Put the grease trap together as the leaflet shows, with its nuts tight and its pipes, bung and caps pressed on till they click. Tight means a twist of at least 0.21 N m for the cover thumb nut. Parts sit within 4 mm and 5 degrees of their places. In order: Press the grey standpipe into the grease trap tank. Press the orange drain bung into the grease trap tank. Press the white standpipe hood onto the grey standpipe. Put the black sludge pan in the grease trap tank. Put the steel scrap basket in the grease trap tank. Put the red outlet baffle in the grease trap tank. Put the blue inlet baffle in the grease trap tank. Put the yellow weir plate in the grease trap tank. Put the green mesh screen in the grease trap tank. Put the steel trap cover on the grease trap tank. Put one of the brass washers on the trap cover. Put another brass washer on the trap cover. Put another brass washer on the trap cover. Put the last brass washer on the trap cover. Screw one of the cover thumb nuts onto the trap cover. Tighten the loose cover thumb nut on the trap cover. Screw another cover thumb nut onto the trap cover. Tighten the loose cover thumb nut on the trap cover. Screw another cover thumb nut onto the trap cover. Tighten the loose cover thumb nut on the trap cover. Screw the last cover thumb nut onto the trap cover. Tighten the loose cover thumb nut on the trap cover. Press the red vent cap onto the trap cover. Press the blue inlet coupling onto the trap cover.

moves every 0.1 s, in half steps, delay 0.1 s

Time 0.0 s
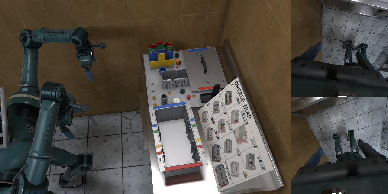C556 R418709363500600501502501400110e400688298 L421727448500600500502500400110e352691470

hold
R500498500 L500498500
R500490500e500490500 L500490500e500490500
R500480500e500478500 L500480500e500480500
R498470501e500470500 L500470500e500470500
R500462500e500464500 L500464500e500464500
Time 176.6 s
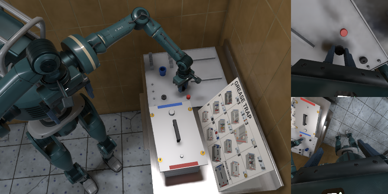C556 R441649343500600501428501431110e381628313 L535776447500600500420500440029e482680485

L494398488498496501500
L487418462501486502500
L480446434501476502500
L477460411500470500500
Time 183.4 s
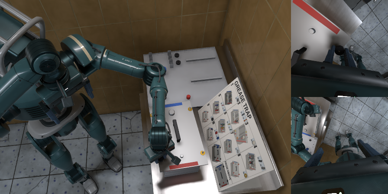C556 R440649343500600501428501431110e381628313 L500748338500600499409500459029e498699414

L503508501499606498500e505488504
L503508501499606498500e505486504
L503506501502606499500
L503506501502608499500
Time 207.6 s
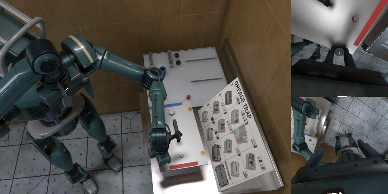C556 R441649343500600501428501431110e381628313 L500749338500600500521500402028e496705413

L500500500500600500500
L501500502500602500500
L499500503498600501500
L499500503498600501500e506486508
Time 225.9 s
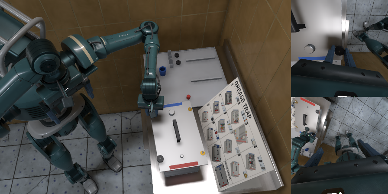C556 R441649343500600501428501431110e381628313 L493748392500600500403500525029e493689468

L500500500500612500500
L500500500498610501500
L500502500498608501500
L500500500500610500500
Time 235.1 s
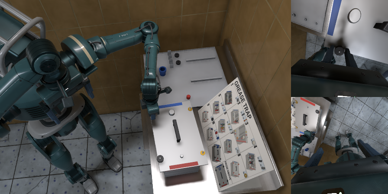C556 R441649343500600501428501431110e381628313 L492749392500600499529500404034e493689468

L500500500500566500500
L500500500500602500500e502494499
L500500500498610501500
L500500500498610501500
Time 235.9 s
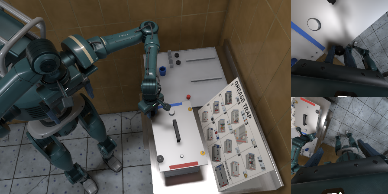C556 R441649343500600501428501431110e381628313 L492749392499600500423499437028e493689468

L500500500500608500500
L500500500500610500500e502492499
L500500500498610501500
L500500500498610501500
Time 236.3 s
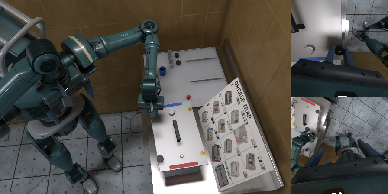C556 R441649343500600501428501431110e381628313 L493749392500600500403500526028e493689468

L500500500500610500500
L500500500500608500500
L500500500500610500500
L500500500500610500500
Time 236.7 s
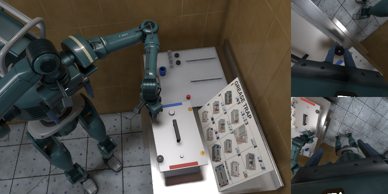C556 R441649343500600501428501431110e381628313 L493749392500600500453500588028e493689468

L500500500498612501500
L500500500498608501500
L500500500498610501500
L500500500500612500500e502492499
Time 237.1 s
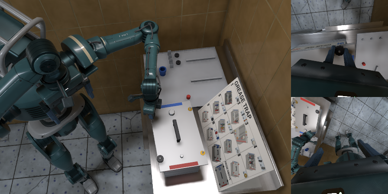C556 R441649343500600501428501431110e381628313 L493749392499600500535500594028e493689468

L500500500500610500500
L500500500498608501500
L500500500498602501500
L500500500498564501500
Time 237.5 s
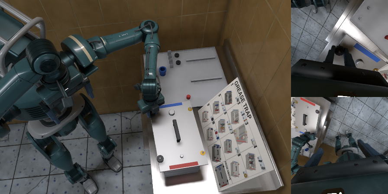C556 R441649343500600501428501431110e381628313 L493749392500600500593500538027e494688468

L500500500500522500500
hold
hold
L500500500500454500514
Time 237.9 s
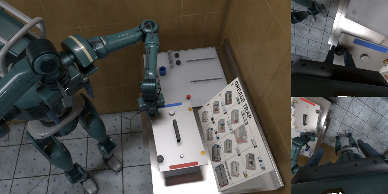C556 R441649343500600501428501431110e381628313 L493749392500600500598500520027e493688468

L500500500500408500508
L500500500500392500500
L500500500500390500500
L500500500502388499500
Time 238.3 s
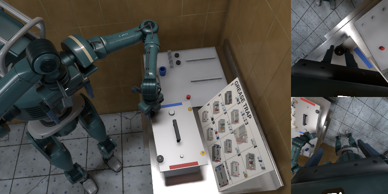C556 R441649343500600501428501431110e381628313 L493749392500600499566501575035e493688468

L500500500502390499500
L500500500500392500500e501494497
L500500500500390500500
L500500500500390500500
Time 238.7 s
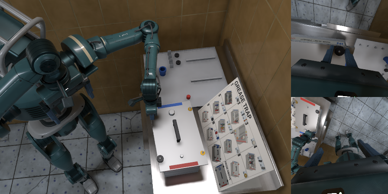C556 R441649343500600501428501431110e381628313 L493749392500600500488500599035e493688468

L498502501500390500500
L500500500502392499500
L500500500503390501500
L500500500501390502500
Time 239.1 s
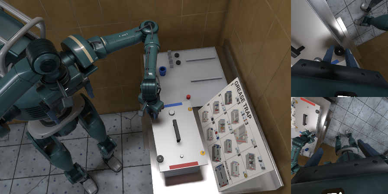C556 R441649343500600501428501431110e381628313 L492749392500600500419500558035e493689468

L500500500500390500500
L500500500500390500500
L500500500500390500500
L500500500502392499500e502494499
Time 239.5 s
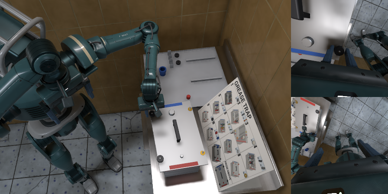C556 R441649343500600501428501431110e381628313 L492749392499600500402499478035e493689468

L500500500502390499500
L500500500500390500500
L500500500500392500500
L500500500500392500500
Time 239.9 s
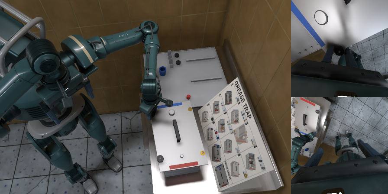C556 R441649343500600501428501431110e381628313 L492749392499600500450500413035e493689468

L500500500500390500500
L500500500500390500500
L500500500500404500489
L500500500500484500500
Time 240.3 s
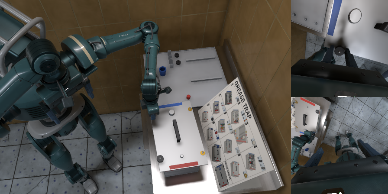C556 R441649343500600501428501431110e381628313 L492749392500600499530500405035e493689468

L500500500500566500500
L500500500500602500500
L500500500500610500500e502492499
L500500500500612500496
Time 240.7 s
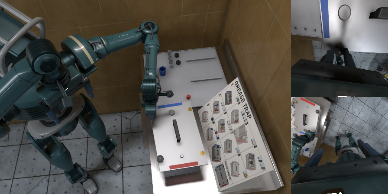C556 R441649343500600501428501431110e381628313 L492749392500600500485500401027e493690468

L500500500500612500500
L500500500498610501500
L500500500498608501500
L500500500500610500500
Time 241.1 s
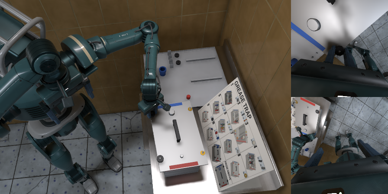C556 R441649343500600501428501431110e381628313 L492749392500600500416500446027e493689468

L500500500500610500500
L500500500500610500500
L500500500498610501500
L500500500498610501500
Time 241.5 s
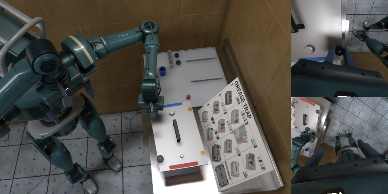C556 R441649343500600501428501431110e381628313 L493749392500600500403500526027e493689468

L500500500500610500500e502492499
L500500500500610500500
L500500500500610500500
L500500500500608500500
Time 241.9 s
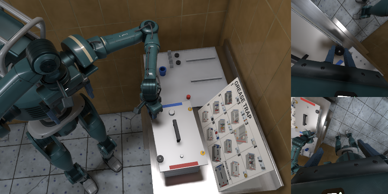C556 R441649343500600501428501431110e381628313 L493749392500600500454500589027e493688468

L500500500500608500500
L500500500498610501500
L500500500498610501500
L500500500500610500500
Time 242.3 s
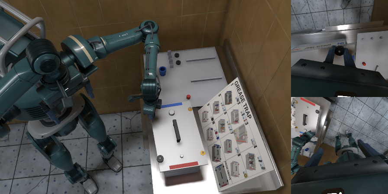C556 R441649343500600501428501431110e381628313 L493749392500600500535500594027e493688468

L500500500500608500500
L500500500498610501500
L500500500498604501500e500492500
L500500500500564500500
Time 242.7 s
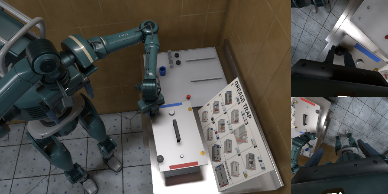C556 R441649343500600501428501431110e381628313 L493749392500600500593500538027e493689468

hold
hold
L500500500500500500500
L500500500500494500514
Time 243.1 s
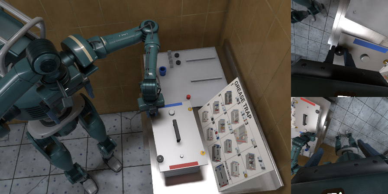C556 R441649343500600501428501431110e381628313 L493749392500600500598500520027e494688468

L500500500500456500508
L500500500500414500500
L500500500500396500500
L500500500500394500500
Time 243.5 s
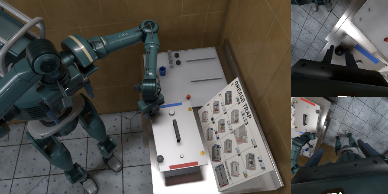C556 R441649343500600501428501431110e381628313 L493749392500600500580500560035e493688468

L500500500500394500500
L500500500500394500500
L500500500502394499500
L500500500503394501500
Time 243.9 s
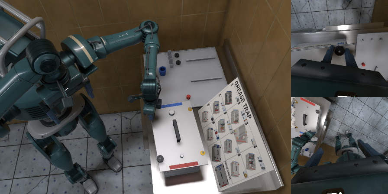C556 R441649343500600501428501431110e381628313 L493749392500600500512500599035e493689468

L500500500500394500500e501496497
L500500500500394500500
L500500500500392500500
L498500501500394500500
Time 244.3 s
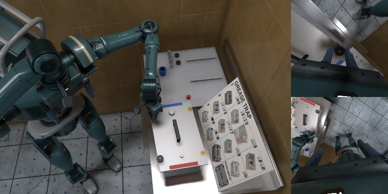C556 R441649343500600501428501431110e381628313 L493749392500600500437500577035e493688468

L500500500502394499500
L500500500502396499500
L500500500500394500500
L500500500500394500500
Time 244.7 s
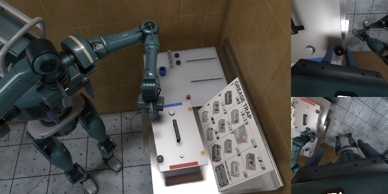C556 R441649343500600501428501431110e381628313 L492749392500600500400500508035e493689468

L500500500501394502500
L500500500500394500500e501494497
L500500500500392500500
L500500500500394500500
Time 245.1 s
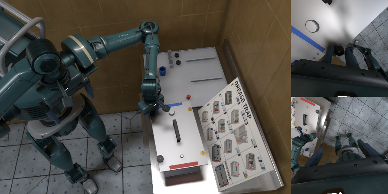C556 R441649343500600501428501431110e381628313 L492749392500600500425500434035e493689468

L500500500500394500500
L500500500500394500500
L500500500500392500500
L500500500500408500465
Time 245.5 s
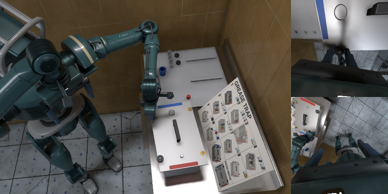C556 R441649343500600501428501431110e381628313 L492749392499600499497499400035e493689468

L500500500500482500500
L500500500500560500500
L500500500500596500500
L500500500500604500500
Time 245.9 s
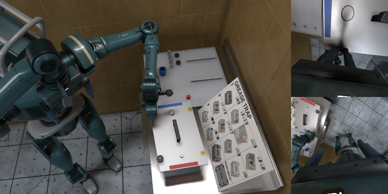C556 R441649343500600501428501431110e381628313 L492749392500600499493499400027e493690468

L500500500500606500500e502492499
L500500500500606500500
L500500500500604500500
L500500500500604500500
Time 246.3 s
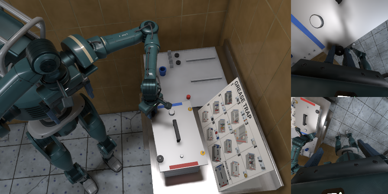C556 R441649343500600501428501431110e381628313 L492749392500600500424500435027e493689468

L500500500498604501500
L500500500498604501500
L500500500498604501500
L500500500498604501500
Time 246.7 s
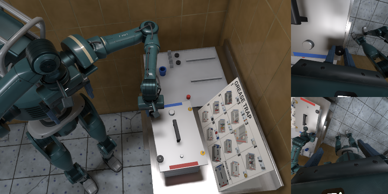C556 R441649343500600501428501431110e381628313 L493749392500600500400500508027e493689468

L500500500499604503500
L500500500499602503500
L500500500498584501500
L500500500500564500500e502490499
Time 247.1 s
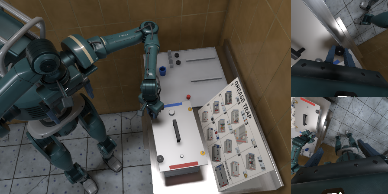C556 R441649343500600501428501431110e381628313 L493749392500600500433500575027e493689468

L500500500500556500500
L500500500500556500500
L500500500500556500500
L500500500501556502500
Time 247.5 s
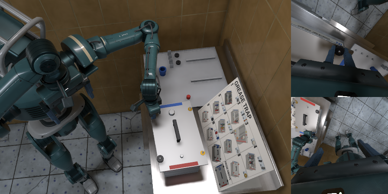C556 R441649343500600501428501431110e381628313 L493749392500600500471500596027e493688468

L500500500501556502500
L500500500500552500500
L500500500500540500500
L500500500500528500500
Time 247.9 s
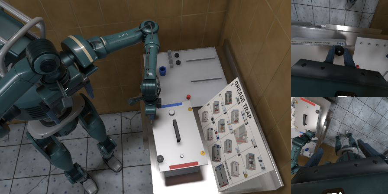C556 R441649343500600501428501431110e381628313 L493749392500600500506500600027e493688468

L500500500500522500500
L500500500500520500500
L500500500500492500500
hold
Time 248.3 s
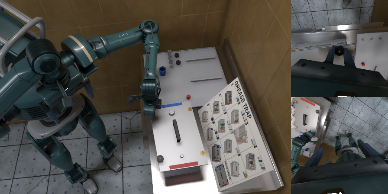C556 R441649343500600501428501431110e381628313 L493749392500600500522500598027e493688468

hold
hold
hold
L500500500500498500515
hold
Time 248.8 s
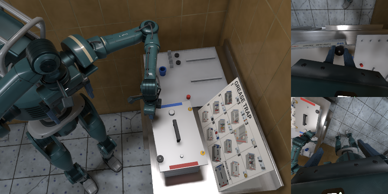C556 R441649343500600501428501431110e381628313 L493749392500600500517500599027e493688468

hold
hold
L500494500
L500486500
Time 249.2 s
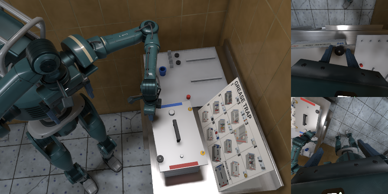C556 R441649343500600501428501431110e381628313 L493749392500600500516500599042e493688468

L500476500
L500468500
L500470500
L500480500
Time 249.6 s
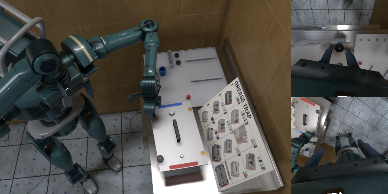C556 R441649343500600501428501431110e381628313 L493743392500600500516500599042e493687468

L500488500
L500492500
hold
hold
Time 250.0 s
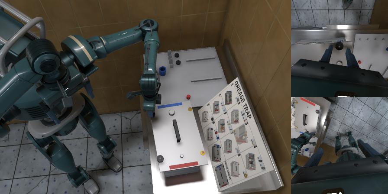C556 R441649343500600501428501431110e381628313 L493741392500600500516500599042e493687468

hold
B503501505
B513504519
B525508537
B532511549
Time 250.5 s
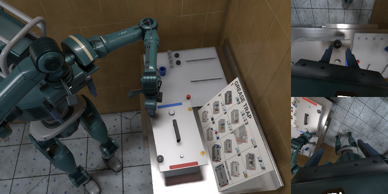C556 R445649344501600501430501428110e385628312 L495740395501600500513500599042e494687470

B533511550
B526509539
B514505521
hold
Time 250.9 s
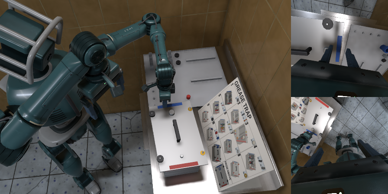C556 R466649348500600501441501420110e410628308 L509741405500600500499500600042e496687479

hold
hold
hold
hold
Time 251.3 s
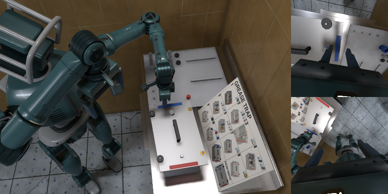C556 R465649348500600501441501419110e412628308 L508741405500600500499500600042e496687480

hold
hold
L501502506500494500504
L506504515500488500500
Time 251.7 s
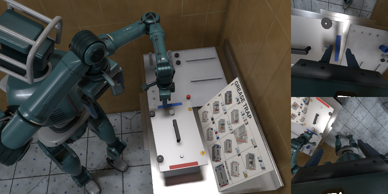C556 R465649348500600501441501419110e412628308 L508741406500600500499500600042e496687480

L509508531500480500500
L511512544500470500497
L513514547500464500500
L515514551500464500500
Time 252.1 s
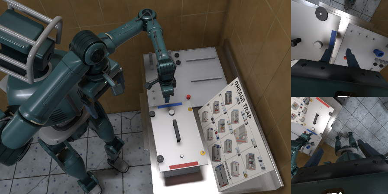C556 R465649348500600501441501419110e412628308 L510743413500600500480500598043e492685485

L515514551500464500500
L514514553500462500500
L514514553500462500500
L515514551500462500500
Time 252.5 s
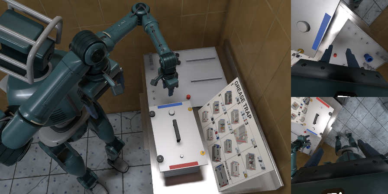C556 R465649348500600501441501419110e412628308 L513746424500600500453500588043e484682493

L515514551500462500500
L516514553502462499500
L515514551502464499500
L515514551500464500500
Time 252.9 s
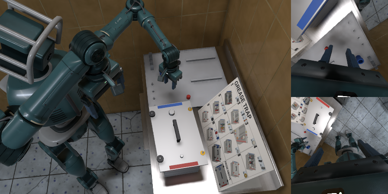C556 R465649348500600501441501419110e412628308 L517749436500600500430500572043e478678498

L513514552500462500500
L513514552500462500500
L515514551499464498500
L515514551499464498500
